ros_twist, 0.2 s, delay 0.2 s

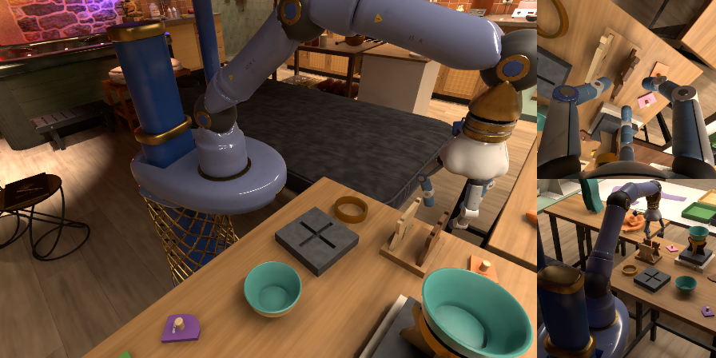R 626 -51 134, 0 1 -100, 97 -25 0, 51, tips 0 -34 147, 29 17 147, -29 17 147. Base. Camera 544 -535 488, -43 69 -59, 87 50 -5

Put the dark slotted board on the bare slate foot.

twist: {linear: {x: -0.002, y: -0.002, z: 0.000}, angular: {x: 0.02, y: 0.02, z: 0.00}}
gripper: {position: 0.052}
thumb: {thumb_x: 0.000, thumb_y: 0.000, thumb_z: 0.000}
index: {index_x: 0.000, index_y: 0.000, index_z: 0.000}
middle: {middle_x: 0.000, middle_y: 0.000, middle_z: 0.000}
cmd_vel: {linear: {x: 0.000, y: 0.000}, angular: {z: 0.00}}
